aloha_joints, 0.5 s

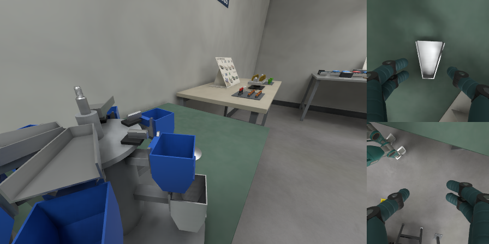R joints 79 115 -46 119 119 -100 69, 303 -407 388, -1 0 -100, 80 -60 -1, 60, tips 0 -39 146, 12 38 146, -12 38 146. L joints 81 69 -89 82 -86 65 -89, 514 364 74, 1 1 -100, -50 -87 -1, 63, tips 0 40 146, 12 -40 147, -12 -39 147. Torso joints 472. Base. Head -18 26. Camera 195 -28 314, 86 -28 -44, -31 -95 0
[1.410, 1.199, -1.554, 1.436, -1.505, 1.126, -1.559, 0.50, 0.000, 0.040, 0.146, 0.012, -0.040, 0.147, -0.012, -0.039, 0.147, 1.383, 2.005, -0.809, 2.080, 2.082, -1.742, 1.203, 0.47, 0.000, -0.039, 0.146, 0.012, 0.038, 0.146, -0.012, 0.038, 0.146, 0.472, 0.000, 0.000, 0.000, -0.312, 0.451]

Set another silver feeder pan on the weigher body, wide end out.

[1.351, 1.115, -1.564, 1.345, -1.525, 1.078, -1.564, 0.36, 0.000, 0.031, 0.146, 0.012, -0.031, 0.147, -0.012, -0.030, 0.147, 1.383, 2.006, -0.810, 2.081, 2.083, -1.742, 1.203, 0.48, 0.000, -0.039, 0.146, 0.012, 0.038, 0.147, -0.012, 0.038, 0.146, 0.472, 0.000, 0.000, 0.000, -0.311, 0.451]
